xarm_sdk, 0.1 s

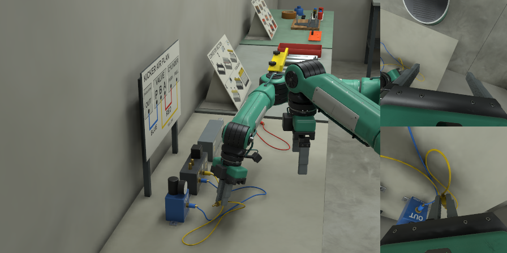R 644 69 83, 21 17 -96, -65 76 0, 12. L 454 299 345, 0 0 -100, 0 100 0, 110. Base. Camera 632 1483 936, 7 -92 -39, -100 -7 -2
right.set_servo_cartesian([644.2, 68.6, 83.0, -179.9, 15.6, -139.3])
right.set_gripper_position(96)
left.set_servo_cartesian([454.5, 298.6, 345.5, -179.9, -0.1, -180.0])
left.set_gripper_position(850)
base.move(0.0, 0.0, 0.0)

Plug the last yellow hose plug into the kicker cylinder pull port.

right.set_servo_cartesian([637.4, 10.1, 86.0, -180.4, 15.5, -144.5])
right.set_gripper_position(3)
left.set_servo_cartesian([454.5, 298.6, 345.5, -180.0, -0.1, -179.9])
